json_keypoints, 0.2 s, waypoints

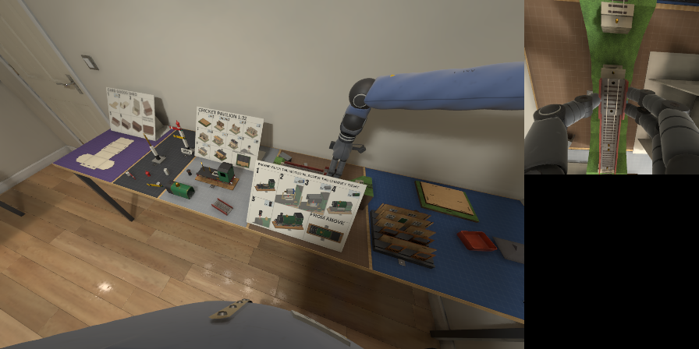R 759 -198 157, -1 0 -100, -99 14 1, 38, tips 0 -29 176, 15 31 177, -15 31 178. Base. Camera 135 10 748, 66 14 -74, 20 -98 0
{"arm": {"points": [759.9, -198.1, 276.6, 787.4, -201.5, 156.3, 730.0, -193.6, 156.9], "thumb": [0.0, -29.3, 175.6], "index": [15.2, 31.2, 177.4], "middle": [-15.2, 31.2, 177.5]}, "base": [0.0, 0.0, 0.000]}

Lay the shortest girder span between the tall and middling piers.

{"arm": {"points": [760.4, -198.1, 271.4, 779.8, -200.6, 151.1, 737.1, -194.7, 151.8], "thumb": [0.0, -9.3, 168.6], "index": [15.2, 13.4, 172.4], "middle": [-15.2, 14.2, 172.5]}, "base": [0.0, 0.2, 0.000]}
